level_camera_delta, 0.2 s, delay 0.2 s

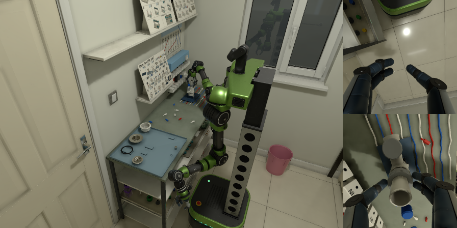R 206 1039 2100, 2 100 -1, 79 -2 -61, 52, tips 0 -35 145, 12 34 146, -12 35 146. L 74 1305 880, 0 100 0, 68 0 -73, 26, tips 0 22 146, 12 -21 146, -12 -21 146. Base. Camera 1980, 0 56 83, 100 0 0

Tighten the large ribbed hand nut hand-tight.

R500500500500383502502t500499500i500501500m500500500 L500500500500500500499i500500500m500500500 B500500500
